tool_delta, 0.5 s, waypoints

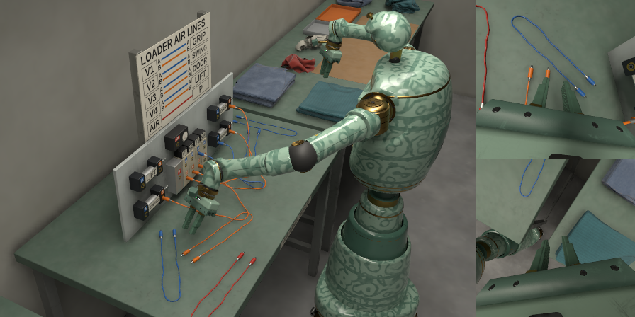R 396 1009 2135, -20 98 -7, -32 0 95, 26. L -146 1152 1267, -42 82 -39, -68 0 73, 26. Base. Camera 1234, 1 57 82, 100 -1 0

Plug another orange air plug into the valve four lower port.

R500500500500500500500 L518485524504500494500
